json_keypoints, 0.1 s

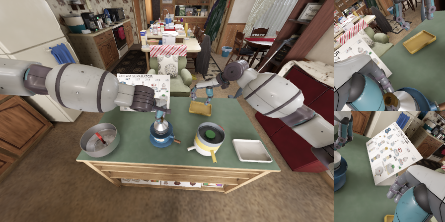R 739 -209 1009, 0 0 -100, 64 77 0, 62, tips 21 17 153, 29 99 154, 6 99 154. L 612 34 982, 0 -1 -100, -96 27 0, 26, tips 21 -32 153, 29 -79 155, 5 -78 154. Base. Head 0 45. Camera 192 0 1456, 71 0 -71, 0 -100 0
{"right": {"points": [739.0, -210.0, 1129.4, 712.6, -240.8, 1009.3, 765.1, -178.1, 1009.5], "thumb": [21.3, 16.9, 153.2], "index": [29.4, 99.2, 154.4], "middle": [5.9, 98.9, 154.2]}, "left": {"points": [611.6, 35.7, 1101.6, 589.6, 40.6, 981.6, 633.4, 28.2, 981.7], "thumb": [20.8, -32.3, 153.2], "index": [29.0, -78.8, 154.5], "middle": [4.9, -77.6, 154.0]}, "base": [0.0, 0.0, 0.000], "head": [0.002, 0.784]}

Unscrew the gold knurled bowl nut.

{"right": {"points": [738.8, -210.3, 1131.6, 712.8, -241.1, 1011.4, 765.3, -178.4, 1011.9], "thumb": [21.4, 17.2, 153.2], "index": [29.4, 99.3, 154.4]}, "left": {"points": [611.5, 34.8, 1102.6, 596.1, 36.3, 982.6, 627.0, 32.9, 982.7], "thumb": [24.3, -68.0, 141.1], "index": [28.8, -54.7, 145.5], "middle": [6.1, -65.6, 149.1]}, "base": [0.1, 0.0, 0.000]}
